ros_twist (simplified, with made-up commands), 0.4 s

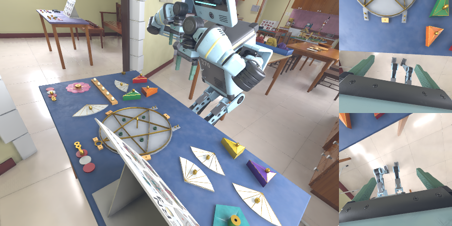R 331 -155 222, 0 0 -100, 0 -100 0, 110. L 484 187 192, 0 0 -100, 0 -100 0, 110. Base. Camera 972 800 495, -48 -66 -58, -86 50 14

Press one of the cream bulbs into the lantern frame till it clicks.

right_twist: {linear: {x: 0.000, y: 0.000, z: 0.000}, angular: {x: 0.00, y: 0.00, z: 0.00}}
right_gripper: {position: 0.110}
left_twist: {linear: {x: 0.000, y: 0.000, z: 0.000}, angular: {x: 0.00, y: 0.00, z: 0.00}}
left_gripper: {position: 0.110}
cmd_vel: {linear: {x: 0.207, y: 0.171}, angular: {z: 0.132}}
